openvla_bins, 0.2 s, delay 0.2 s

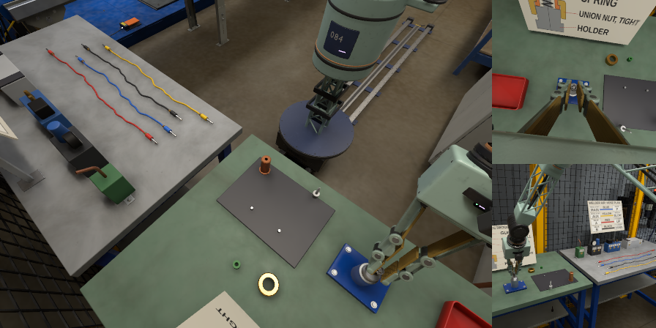R 264 196 443, -31 76 57, -75 -56 35, 16. Camera 588, 0 -53 -85

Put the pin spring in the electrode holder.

128 128 129 128 128 128 18
